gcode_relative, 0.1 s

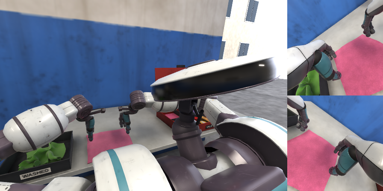R 698 13 911, 1 4 -100, 100 7 1, 65, tips 21 15 154, 30 100 155, 6 101 155. L 698 222 914, 1 -3 -100, -100 7 -1, 65, tips 21 -15 153, 30 -101 155, 6 -100 154. Base. Camera -70 241 1361, 87 -40 -28, -41 -91 2

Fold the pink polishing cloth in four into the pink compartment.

T1 G91 G1 X0.1 Y-0.6 Z-13.1 A0.0 B0.0 C0.0 S65.4
T2 G91 G1 X0.6 Y-1.8 Z-12.2 A0.0 B0.0 C0.0 S65.2
